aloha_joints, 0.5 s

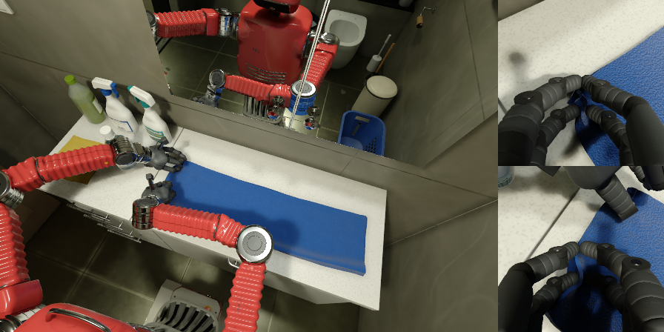R joints 102 -1 -94 96 -129 75 -17, 546 186 28, 61 28 -74, 50 -86 8, 0, tips 18 -8 147, 18 6 147, -18 12 146, -18 -11 146. L joints 116 48 -116 94 -76 34 -88, 676 177 29, 47 -48 -74, -64 -76 8, 0, tips 18 6 148, 18 -6 148, -18 -8 149, -18 13 148. Torso joints 314. Camera 257 -206 922, 48 11 -87, 32 -95 5
[2.017, 0.832, -2.017, 1.645, -1.328, 0.599, -1.528, 0.00, 0.018, 0.006, 0.148, 0.018, -0.006, 0.148, -0.018, -0.008, 0.149, -0.018, 0.013, 0.148, 1.774, -0.012, -1.645, 1.683, -2.248, 1.301, -0.301, 0.00, 0.018, -0.008, 0.147, 0.018, 0.006, 0.147, -0.018, 0.012, 0.146, -0.018, -0.011, 0.146, 0.314]

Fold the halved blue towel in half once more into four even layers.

[2.070, 0.806, -2.027, 1.642, -1.296, 0.625, -1.511, 0.00, 0.019, -0.022, 0.130, 0.018, 0.034, 0.119, -0.018, 0.033, 0.120, -0.018, -0.029, 0.121, 1.811, 0.021, -1.612, 1.721, -2.206, 1.327, -0.315, 0.00, 0.018, 0.008, 0.140, 0.018, -0.015, 0.137, -0.018, -0.004, 0.139, -0.018, 0.005, 0.138, 0.314]
